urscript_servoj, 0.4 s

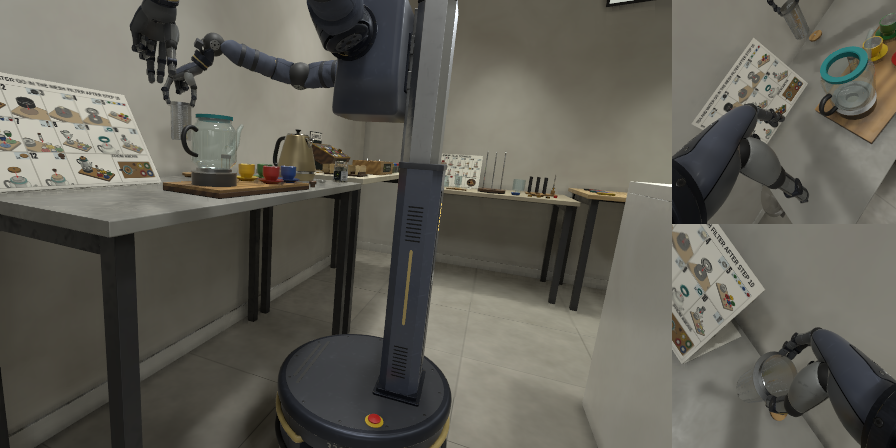R joints 87 13 -74 59 64 -67 24, 720 -24 1068, 2 1 -100, 93 37 2, 62, tips 14 8 124, 24 83 126, 7 87 125, -10 43 56, -22 42 51. L joints 62 103 -55 124 104 -56 -8, 400 380 1071, 0 0 -100, -87 50 0, 96, tips 15 12 123, 24 -106 124, 7 -106 126, -10 -40 66, -21 -39 60. Torso joints 711. Base. Camera -228 1029 931, 32 -93 -19, -94 -34 7
servoj([1.5218, 0.2229, -1.2862, 1.0316, 1.1236, -1.1689, 0.4264]) # right
rq_move(90) # right
set_thumb([0.014, 0.008, 0.124]) # right
set_index([0.024, 0.083, 0.126]) # right
set_middle([0.007, 0.087, 0.125]) # right
set_ring([-0.010, 0.043, 0.056]) # right
set_little([-0.022, 0.042, 0.051]) # right
servoj([1.0838, 1.7934, -0.9652, 2.1655, 1.8173, -0.9783, -0.1409]) # left
rq_move(0) # left
set_thumb([0.015, 0.012, 0.123]) # left
set_index([0.024, -0.106, 0.124]) # left
set_middle([0.007, -0.106, 0.126]) # left
set_ring([-0.010, -0.040, 0.066]) # left
set_little([-0.021, -0.039, 0.060]) # left
set_torso([0.711])
set_base([0.000, 0.000, 0.0000])

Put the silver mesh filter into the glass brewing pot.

servoj([1.6137, 0.2242, -1.2204, 1.1915, 1.1885, -1.3246, 0.4543]) # right
rq_move(129) # right
set_thumb([0.016, 0.020, 0.124]) # right
set_index([0.022, 0.078, 0.126]) # right
set_middle([0.007, 0.079, 0.124]) # right
set_ring([-0.011, 0.043, 0.055]) # right
set_little([-0.021, 0.041, 0.052]) # right
set_thumb([0.014, 0.012, 0.123]) # left
